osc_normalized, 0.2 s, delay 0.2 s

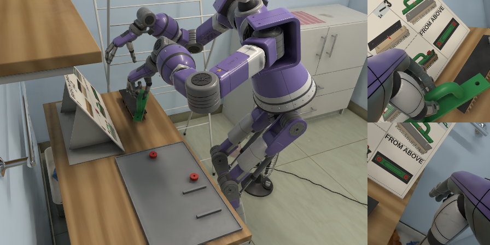R 557 -234 137, 10 2 -99, 96 27 10, 96, tips 15 -12 123, 21 106 124, 4 106 125, -13 107 122. L 479 67 138, -3 0 -100, -98 21 3, 12, tips 15 -32 124, 24 -60 125, 6 -59 125, -10 -43 56. Base. Camera 484 1176 791, -13 -81 -58, -99 13 4

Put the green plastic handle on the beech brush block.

[0.000, 0.000, 0.000, 0.000, 0.000, 0.000, -1.00, 0.000, 0.000, 0.000, 0.000, 0.000, 0.000, 0.000, 0.000, 0.000, 0.000, 0.000, 0.000, 0.065, -0.199, 0.002, 0.012, -0.001, 0.213, 1.00, 0.000, 0.000, 0.000, 0.000, 0.000, 0.000, 0.000, 0.000, 0.000, 0.000, 0.000, 0.000, 0.000, 0.000, 0.000]
